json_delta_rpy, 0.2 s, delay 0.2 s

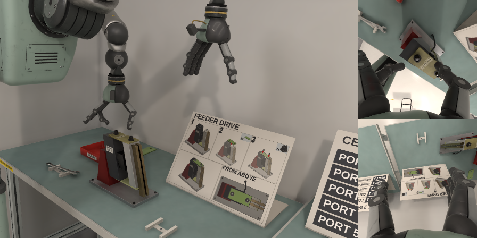R 405 -373 472, 0 0 -100, 0 100 0, 126, tips 0 -75 145, 23 74 147, 0 74 147, -23 74 147. L 343 -15 242, 0 0 -100, 65 -76 0, 62, tips 0 47 144, 23 -103 129, 0 -33 133, -23 -103 129. Base. Camera -307 -938 598, 70 66 -28, 70 -71 6

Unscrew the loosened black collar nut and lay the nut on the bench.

{"left": {"position": {"x": -0.4, "y": -0.7, "z": -0.5}, "rotation": {"roll": 0.0, "pitch": -0.1, "yaw": -7.5}, "grip": 0.30, "thumb": {"thumb_x": 0.0, "thumb_y": -7.1, "thumb_z": -6.3}, "middle": {"middle_x": 0.0, "middle_y": 1.0, "middle_z": -0.1}}}
